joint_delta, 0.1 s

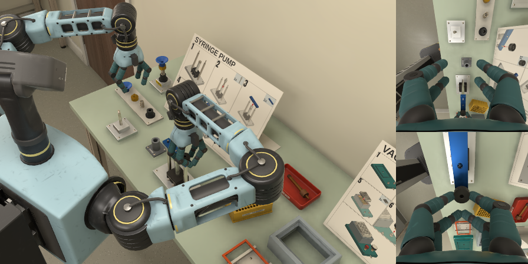R joints 100 43 -93 117 -81 95 -84, 397 -138 164, -3 -8 -100, 92 -38 0, 21, tips 19 -19 130, 19 18 131, -19 5 127, -19 -6 127. L joints 114 35 -100 89 -71 96 33, 497 149 251, 0 3 -100, 94 -35 -1, 49, tips 19 33 131, 19 -33 131, -19 -33 131, -19 33 131. Torso joints 755. Base. Camera -255 -612 1069, 59 40 -70, 56 -83 0

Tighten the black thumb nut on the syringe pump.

R501498499496529488848485t500515495i500475489m500489495r500511495 L499500500499500500499501t500501500i500500500m500499500r500501500 B500500500
